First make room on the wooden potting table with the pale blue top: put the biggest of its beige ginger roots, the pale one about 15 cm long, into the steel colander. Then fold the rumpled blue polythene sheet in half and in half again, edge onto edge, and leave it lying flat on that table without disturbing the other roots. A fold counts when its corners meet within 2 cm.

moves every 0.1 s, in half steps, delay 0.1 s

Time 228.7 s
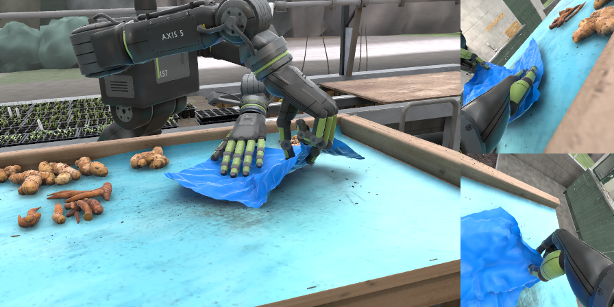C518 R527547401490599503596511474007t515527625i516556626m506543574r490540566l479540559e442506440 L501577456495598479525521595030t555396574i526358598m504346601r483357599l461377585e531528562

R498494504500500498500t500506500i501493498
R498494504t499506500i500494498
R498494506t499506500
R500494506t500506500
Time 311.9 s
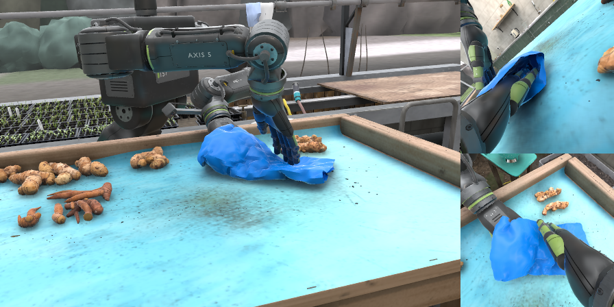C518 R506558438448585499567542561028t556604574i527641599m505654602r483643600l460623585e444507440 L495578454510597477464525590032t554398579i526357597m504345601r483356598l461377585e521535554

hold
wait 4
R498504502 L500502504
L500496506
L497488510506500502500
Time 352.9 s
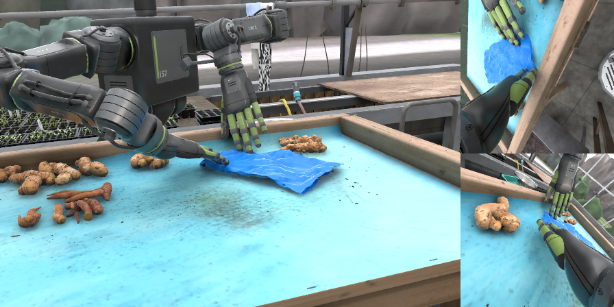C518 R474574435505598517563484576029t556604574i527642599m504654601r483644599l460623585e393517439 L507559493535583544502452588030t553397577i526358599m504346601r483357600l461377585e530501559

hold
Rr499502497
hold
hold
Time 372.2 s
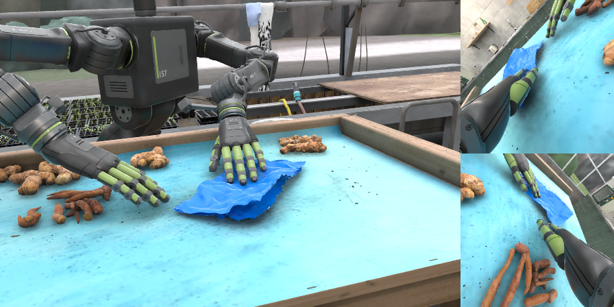C518 R446571407505600498600495495029t556604574i527641599m505654602r482643600l460623585e367499454 L497577447503598480492520598032t554398577i526357597m504345601r482356599l461377585e522528552

R531512514
R532508500
R535504492500500498500
R533502488502500496500
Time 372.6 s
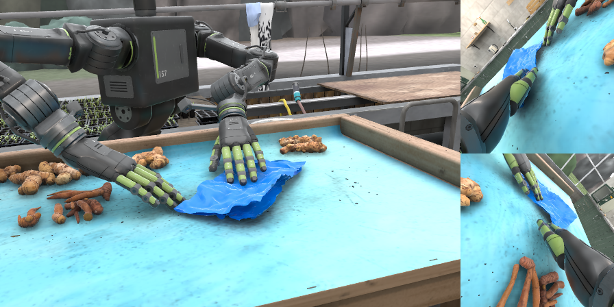C518 R452573409505600499600495494029t556604574i527641599m505654602r482643600l460623585e369499452 L497577447503598480492520598032t554398577i526357597m504345600r482356599l461377585e522528552

R531500488502498494500
R531496486500498494500
R529496484500496494500
R525494479500492494500
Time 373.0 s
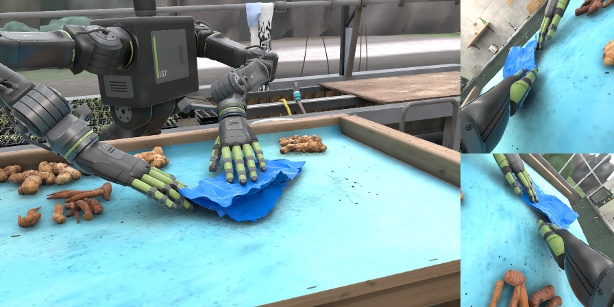C518 R459574406509600500599491495029t556604574i527641599m505654602r482643600l460623585e374504449 L497577447503598480492520598032t554398577i526357597m504345600r482356599l461377585e522528552

R521490477498488492500
R519484477498484492500
R515484479500484492500
R513484483500486494500
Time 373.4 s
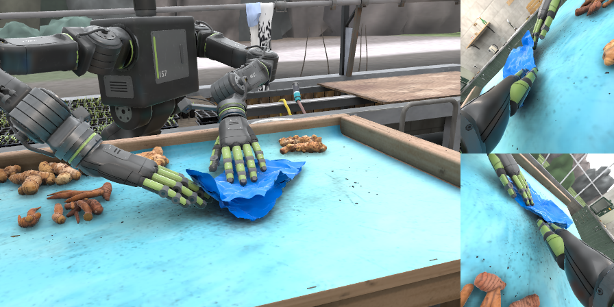C518 R464572400515599502599485505029t556604574i527641599m505654602r482643600l460623585e379508445 L497577447503598480492520598032t554398577i526357597m504345600r482356599l461377585e522528552

R509488488498490496500
hold
R500496502500498500500
hold
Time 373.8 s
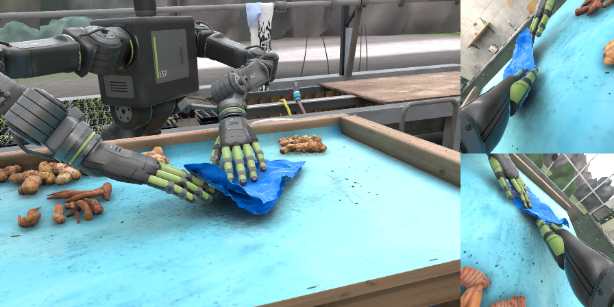C518 R466570398517598502598483511028t556604574i527641599m505654602r482643600l460623585e382511443 L497577447503598480492520598032t554398577i526357597m504345600r483356599l461377585e522528552

hold
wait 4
R506500496498498498500
R513504491496496498500
R519508485494496496500
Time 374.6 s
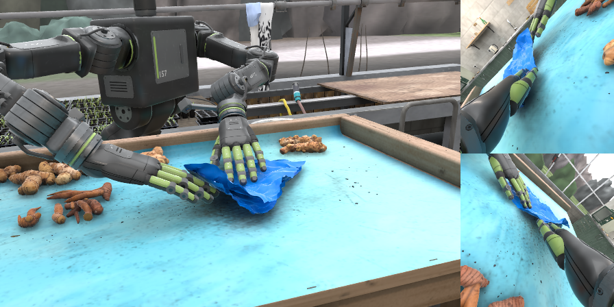C518 R467570397518598502598482513028t556604574i527641599m505654602r482643600l460623585e383511443 L497577447503598480492520598032t554398577i526357597m504345600r483356599l461377585e522528552

R523508483494496496500
R525506483494494496500
R527504484492494494500
R527502484492494494500
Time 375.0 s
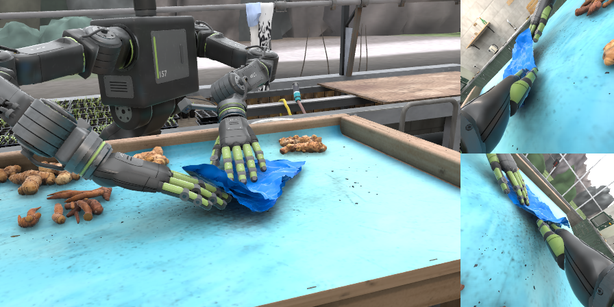C518 R472572393521598499596479517028t556604574i527641599m505654602r482643600l460623585e388515441 L497577447503598480492520598032t554398577i526357597m504345600r483356599l461377585e522528552

R527500486492494496500
R529496488492494494500
R529492490492494492500
R522480499492494492500
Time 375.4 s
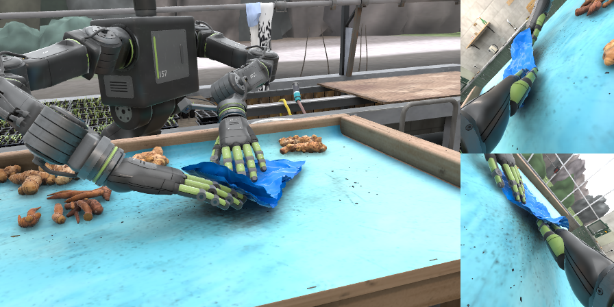C518 R479573390526596495594476523028t556604574i527641599m505654602r482643600l460623585e394518439 L497577447503598480492520598032t554398577i526357597m504345600r483356599l461377585e522528552

R515470509494494494500
R509462515
R509462519500496500500
R509464521502496502500
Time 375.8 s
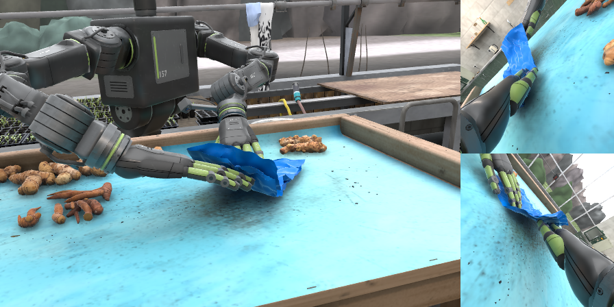C518 R482567391530595493592473527028t556604574i527641599m505654602r482643600l460623585e395518439 L497577447503598480492520598032t554398577i526357597m504345600r483356599l461377585e522528552

R511466523504496504500
R509470521504496506500
R507476518
hold
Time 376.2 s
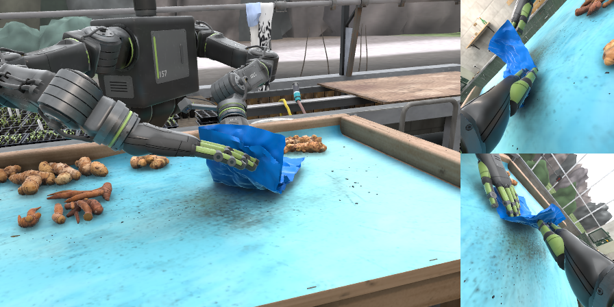C518 R484561395527596496592476529028t556604574i527641599m505654602r482643600l460623585e395517439 L497577447503598480492520598032t554398577i526357597m504345600r483356599l461377585e522528552

R500494506
hold
hold
R504492508
R507488516500498502500
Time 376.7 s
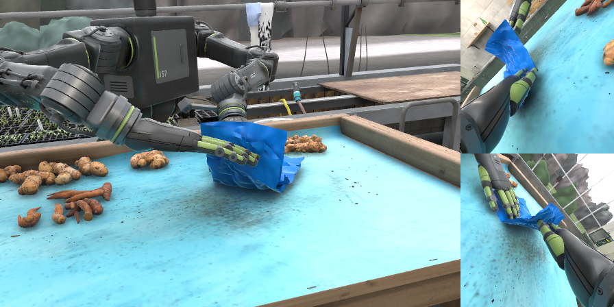C518 R485560396527596496592476529028t556604574i527641599m505654602r482643600l460623585e395516439 L497577447503598480492520598032t554398577i526357597m504345600r483356599l461377585e522528552

R511484523500496502500
R514482529500496502500
R514480531500494504500
R514480531500494506500
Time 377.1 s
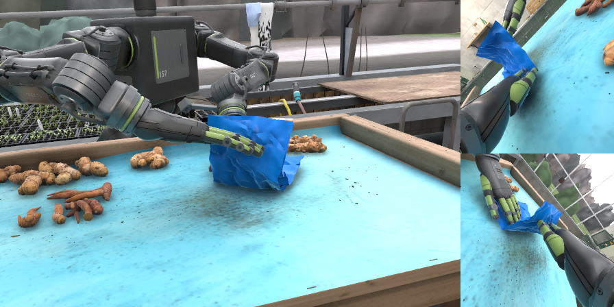C518 R487557401525597496592477532028t556604574i527641599m505654602r482643600l460623585e395516439 L497577447503598480492520598032t554398577i526357597m504345600r483356599l461377585e522528552

R516484533500492508500
R516486533499492510500
R514490529499494510500e514492495
R511492521502496508500
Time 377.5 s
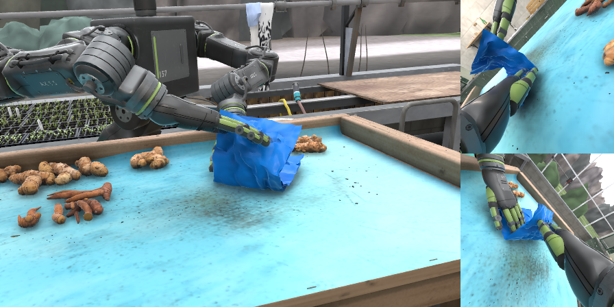C518 R490554407519598497591483537028t556604574i527641599m505654602r482643600l460623585e397516438 L497577447503598480492520598032t554398577i526357597m504345600r483356599l461377585e522528552

R505494512
R500498506500500502500
hold
hold
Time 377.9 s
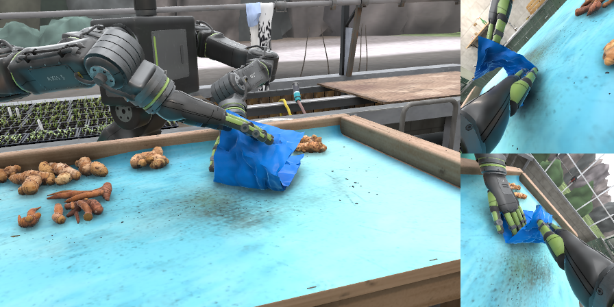C518 R491553409516599498591486538028t556604574i527641599m505654602r482643600l460623585e398514438 L497577447503598480492520598032t554398577i526357597m504345600r483356599l461377585e522528552

hold
R500496502 L502500504
R498496500 L502492506
R498494496 L506482506
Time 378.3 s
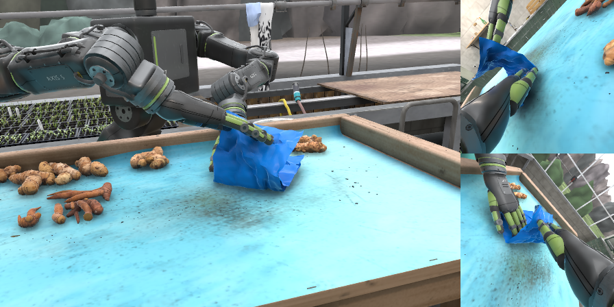C518 R491553409516599498592486538028t556604574i527641599m505654602r482643600l460623585e398514438 L497577447503598480492520598032t554398577i526357598m504345601r483356599l461377585e522528552

R496492492 L514474501
R497492490 L524472495504500500500
R497492490 L533476488
R496494494 L535484484504500500500
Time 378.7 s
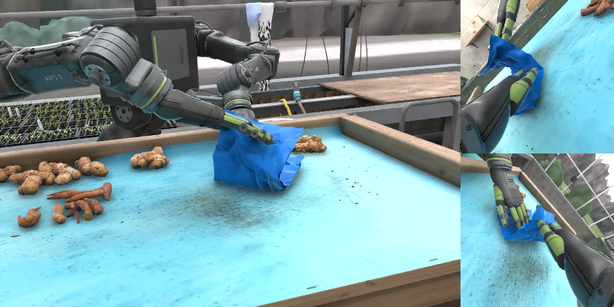C518 R490553407516599498591486538028t556604574i527641599m505654602r482643600l460623585e399514438 L501572446503598483492518598030t554398577i526358599m504346602r483357600l461377585e523525552

R496496498 L535492484
R498496500 L531500486502500500500
L521512489502500500500
L510518495502500500500
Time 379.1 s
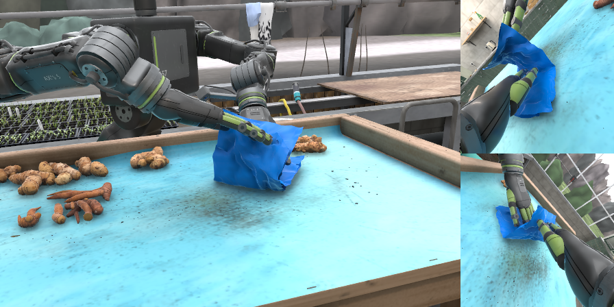C518 R490552405516599498591486538028t556604574i527641599m505654602r482643600l460623585e400514437 L509572443503599485492515599030t554398577i526358599m504346602r483357600l461377585e520524550

L502520498502500500500
L502518500
L500512500
hold
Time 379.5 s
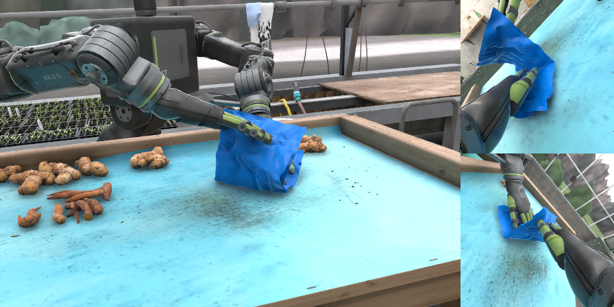C518 R490552406516599497591486538028t556604574i527641599m505654602r482643600l460623585e400514437 L509575441503599485492515599032t554398577i526358598m504345600r483356599l461377585e518526548

hold
hold
hold
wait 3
R498502494500498500500
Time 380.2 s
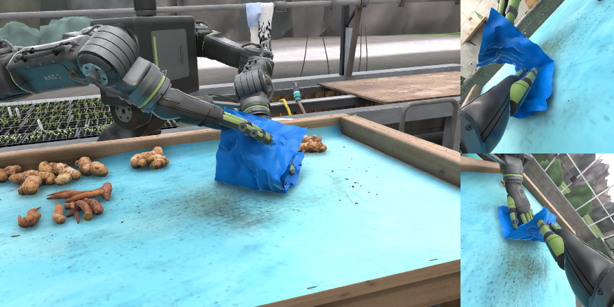C518 R490552405516599498591486538028t556604574i527641599m505654602r482643600l460623585e400515437 L509576441503599484492516598032t554398577i526357598m504345600r483356599l461377585e517526548

R497506482500496500500
R498512468500494500500
R496516458500494498500
R497520454500494498500
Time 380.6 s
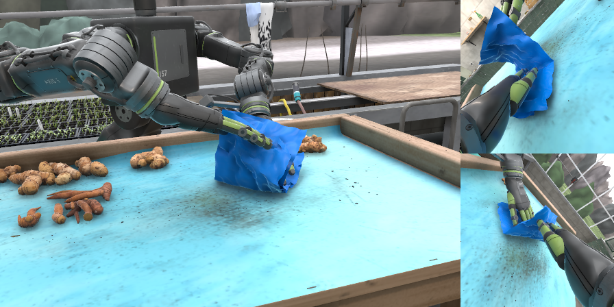C518 R490554401516599498590486540028t556604574i527641599m505654602r482643600l460623585e404516437 L509576441503599484492516598032t554398577i526357598m504345600r483356599l461377585e517526548

R496524458500494500500
R498528468500492500500
R499534478500492500500
R503536490500494500500
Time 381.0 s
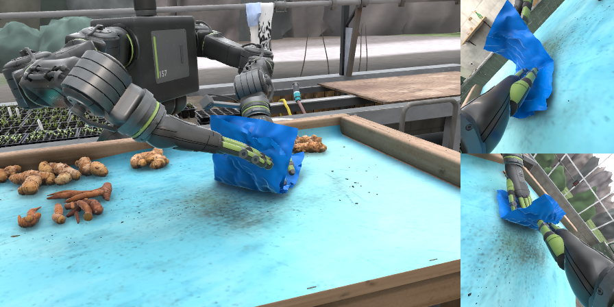C518 R489559392517598500588485545028t556604574i527641599m505654602r482643600l460623585e414518436 L509576441503599484492516598032t554398577i526357598m504345600r483356599l461377585e518526548

R506534502500496500500
R509524515500496500500
R511512523
R512502529498498500500
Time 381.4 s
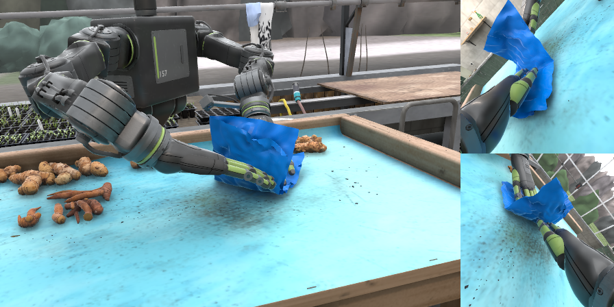C518 R491567391518598501586484548028t556604574i527641599m505654602r482643600l460623585e419521436 L509576441503599484492516598032t554398577i526357598m504345600r483356599l461377585e518526548

R512498531498500500500
R512496531
R512494529
R510492527
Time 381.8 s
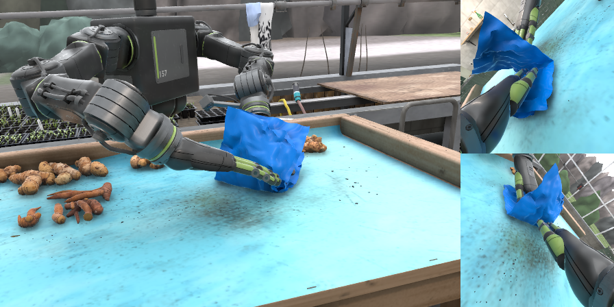C518 R493567397517598500586485549028t556604574i527641599m504654602r482643600l460623585e414522436 L509576441503599484492516598032t554398577i526357598m504345600r483356599l461377585e518526548

R511492525
R509492523
R507492520
R503494514
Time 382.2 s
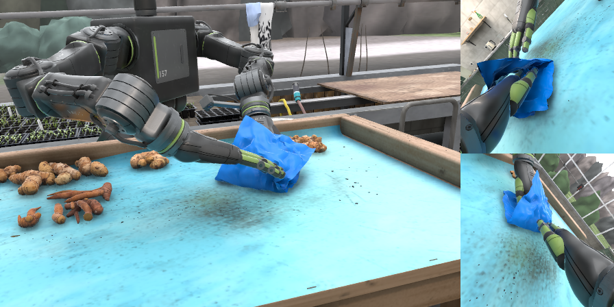C518 R496566402517598500586485549028t556604574i527641599m504654602r482643600l460623585e412522436 L509576441503599484492516598032t554398577i526357598m504344600r483356599l461377585e518526548

hold
hold
hold
hold
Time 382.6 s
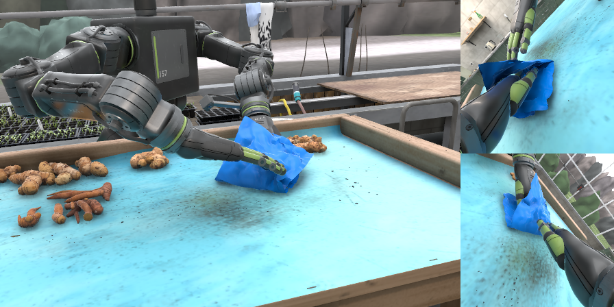C518 R496566404517598501586484549028t556604574i527641599m504654602r482643600l460623585e411521436 L509576441503599484492516598032t554398577i526357598m504344600r483356599l461377585e518526548

hold
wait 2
L501498512
L503492520
L508488531
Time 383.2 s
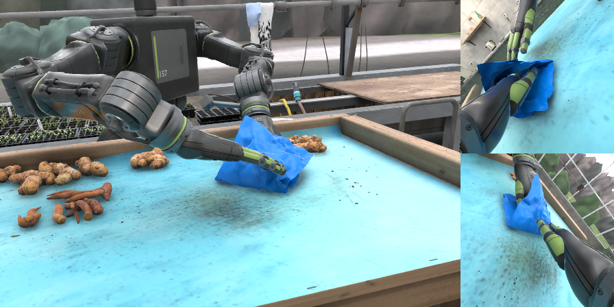C518 R496566404518598501586484549028t556604574i527641599m504654602r482643600l460623585e411521436 L509576441503599485492516598032t554398577i526357598m504345600r483356599l461377585e518526549

L510488541504502500500e533488524
Re502492498 L511488549
L513490555502502500500
L515494557502504500500
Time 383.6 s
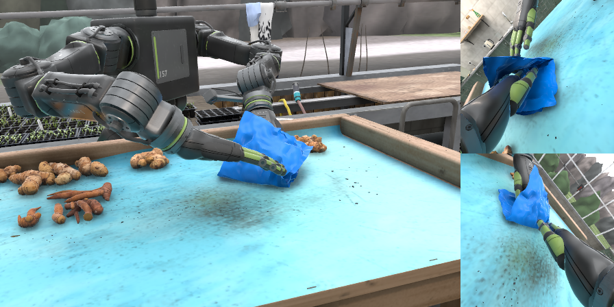C518 R496566404517598501586485549028t556604574i527641599m505654602r482643600l460623585e411521436 L512574449503599487493514599031t554398577i526358599m504346602r483357600l461377585e526524555

L513496555
L509502545502502500500
R500498504 L506508532
R500500508502500502500 L503512520
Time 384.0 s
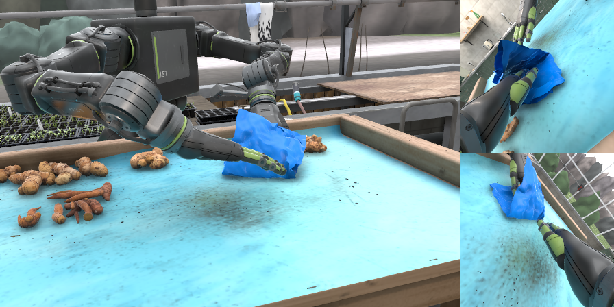C518 R496566404517598501586484549028t556604574i527641599m505654602r482643600l460623585e411520436 L514574460503599487495513599031t554398577i526358599m504346602r483357600l461377585e534525564

R499502514504500504500 L501512514
R501504518506500504500 L502510508
R503504520506500504500
R503506520506500506500
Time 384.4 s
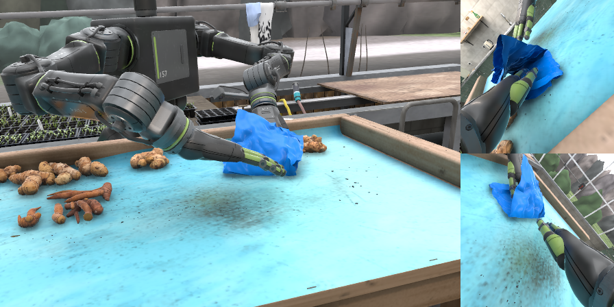C518 R496567406515599503586485548028t556604574i527641599m505654602r482643600l460623585e411520436 L515575462503599487495514599032t554398577i526357597m504344599r483356599l461377585e535526566

R503510518506500506500
R503512518508500504500
R501514518508500504500
R501516516506500506500
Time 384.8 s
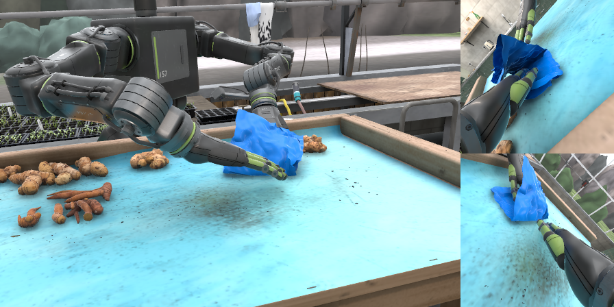C518 R497569410511599508587487548028t556604574i527641599m505654602r482643600l460623585e412521436 L515575462503599486496514599032t554398577i526357597m504344599r483356599l461377585e535526567

R501518512 L500504506
R502516508502500502500
R500512504
hold
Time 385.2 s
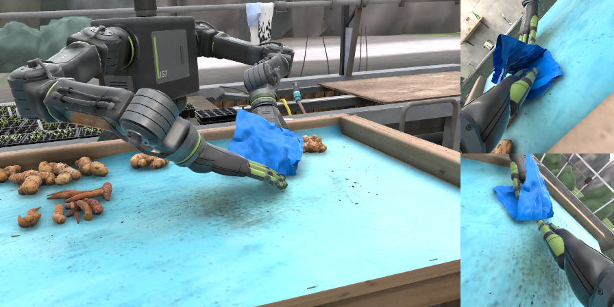C518 R497574412508599511587488547028t556604574i527641599m505654602r482643600l460623585e413523437 L515575462503599486496514599032t554398577i526357597m504344599r483356598l461377585e535527567

R500500504
Rr501499502
Rr501498503
R498496502
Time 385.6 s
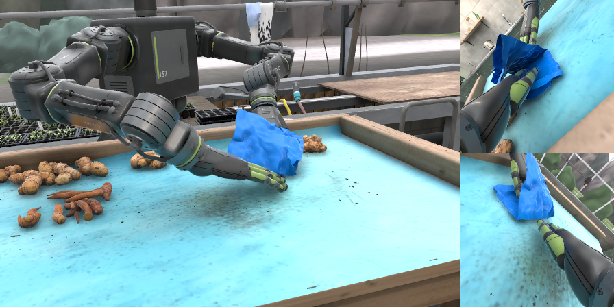C518 R497574412508599511587487547029t556604574i527641599m505654601r482643599l460623585e413523437 L515575462503599486495514599032t554398577i526357597m504344599r483356598l461377585e535527567

R494490498r501498502
R488480493r501501499
R481468487r500502497
R473460480500498500500r499501498 L500504502504502500500
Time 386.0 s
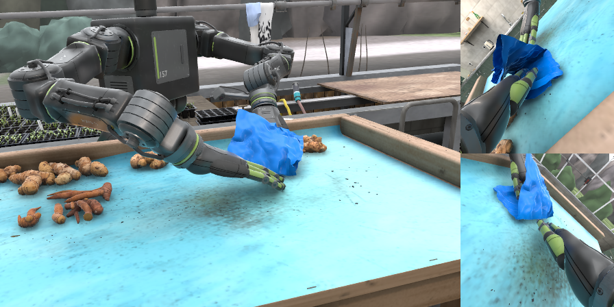C518 R496573411508599511587488547028t556604574i527641599m505654602r484642601l460623585e413523436 L515575462503599486496514599032t554398577i526357597m504344599r483356598l461377585e535527567

R461458480500496500500r499500500 L500504494504506500500
R453462481500494500500 L501504486504508502500
R443466483500492498500 L501502478504512500500
R439470486500492498500 L502502472504516500500
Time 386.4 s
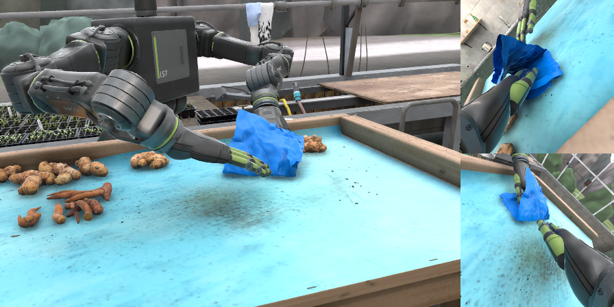C518 R488565406508599511586488550028t556604574i527641599m505654602r483643599l460623585e410520436 L515575461502599486499514599032t554398577i526357597m504344599r483356599l461377585e534526566

R442478497500492500500 L504502472504518500500
R453484509502492500500 L506504472504518500500
R467490518502494500500 L506504472504518500500
R477494521500496500500 L508504474504516500500
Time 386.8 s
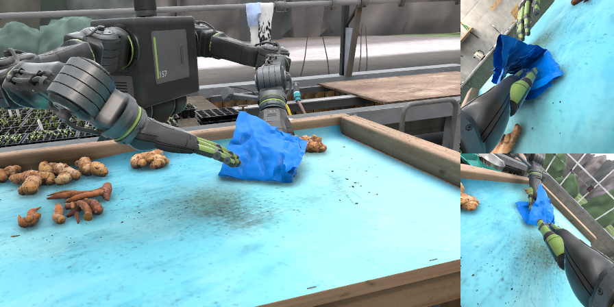C518 R476560404509599512583486555028t556604574i527641599m505654602r483643600l460623585e403518437 L516575454500599486511514598032t554398577i526357597m504344600r483356599l461377585e530526560

L507504476504514498500
R496498506 L505506482504512498500
L500506492504508500500
L500506500
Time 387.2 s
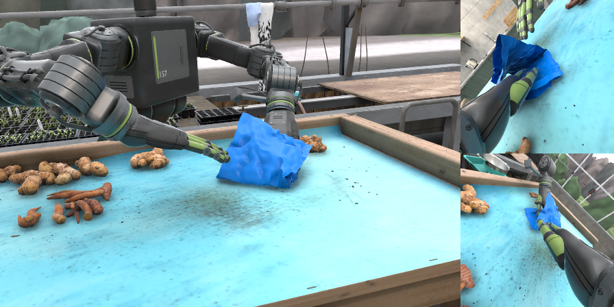C518 R473560407508599512582486556028t556604574i527641599m505654602r483643600l460623585e399517438 L518575449499599486522514597032t554398577i526357597m504344600r483356599l461377585e524527554

hold
hold
R505500510500498500500
R513504521
